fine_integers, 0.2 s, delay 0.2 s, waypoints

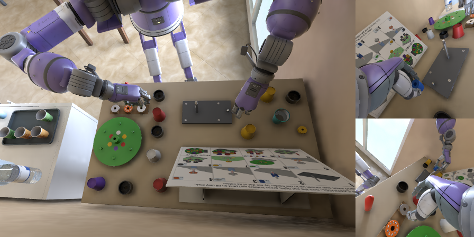R 404 -153 77, 0 0 -100, 8 100 0, 46, tips 15 16 125, 23 77 125, 6 77 125, -10 40 66. L 533 212 77, 1 0 -100, -72 70 -1, 20, tips 15 -28 124, 24 -63 126, 6 -62 125, -10 -40 59. Camera 782 16 721, -39 -4 -92, 20 97 -13
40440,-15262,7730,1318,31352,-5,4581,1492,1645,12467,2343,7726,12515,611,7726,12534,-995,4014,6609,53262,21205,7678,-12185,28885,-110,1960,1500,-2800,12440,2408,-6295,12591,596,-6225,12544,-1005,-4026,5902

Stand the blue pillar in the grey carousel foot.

40512,-15266,7811,1367,31367,-1,4489,1536,1604,12428,2352,7689,12523,608,7746,12539,-1022,4015,6596,50481,13883,13443,-6814,30580,-110,547,1700,-4606,11933,2215,-5238,12275,578,-5376,12219,-1006,-4070,5797
